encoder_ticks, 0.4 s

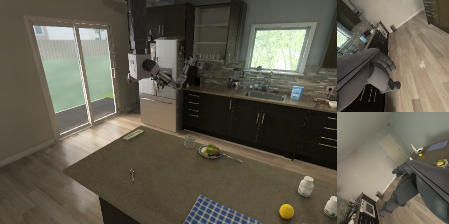R joints 44 20 110 137 93 -71, 626 -464 594, 88 -43 -21, -44 -90 0, 96, tips 15 -12 123, 26 106 124, 5 106 125, -16 106 122, -40 102 103. L joints -14 43 127 57 -65 -22, 398 303 195, 6 -6 -100, -70 71 -9, 35, tips 15 -21 125, 23 -72 125, 5 -72 125, -11 -40 66, -27 -38 60. Torso joints 683. Base. Camera -707 -2001 852, 44 82 -37, 88 -47 0
2553,2278,3304,3604,3111,1245,96,15,-12,123,26,106,124,5,106,125,-16,106,122,-40,102,103,1893,2534,3496,2701,1312,1803,35,15,-21,125,23,-72,125,5,-72,125,-11,-40,66,-27,-38,60,683,0,0,2048

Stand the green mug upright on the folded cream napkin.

2554,2277,3302,3605,3110,1246,96,15,-12,123,26,106,124,5,106,125,-17,106,122,-40,102,103,1896,2531,3495,2700,1309,1802,35,15,-21,125,23,-71,125,5,-72,125,-11,-40,67,-27,-37,59,683,64,-34,2125
